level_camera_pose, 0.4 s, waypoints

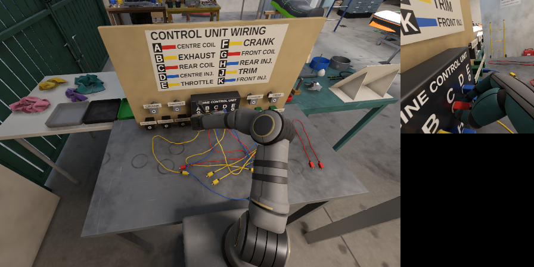R 85 569 639, -7 57 82, 100 0 9, 3, tips 13 28 104, 14 50 105, 5 37 60. Base. Head -8 49. Camera 707, 0 75 66, 100 0 0
R521642410493557582600500509003t500500500i500500500m500500500 B500500500 E500500

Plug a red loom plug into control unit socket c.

R521642412493557582600500509000t502522491i504477489m500500497
